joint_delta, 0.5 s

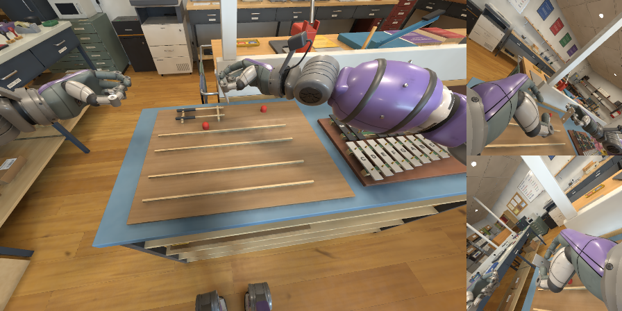R joints 101 56 -76 114 61 -19 102, 560 -28 215, 4 96 -28, 100 -5 -3, 10, tips 18 29 107, 18 63 108, 7 44 63, -10 42 56. L joints 103 79 -81 112 162 -20 4, 518 163 233, -2 -98 -18, -100 1 1, 16, tips 17 -24 106, 17 -68 107, 6 -44 74, -10 -40 66. Torso joints 397. Base. Head -8 52. Camera 172 -11 410, 61 -9 -79, -14 -99 0

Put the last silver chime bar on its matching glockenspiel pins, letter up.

R355472633524398569593490t500507497i501492497m500500500r500500500 L290366698510425609558499t500500501i500499500m499500500r500500500 B500500500
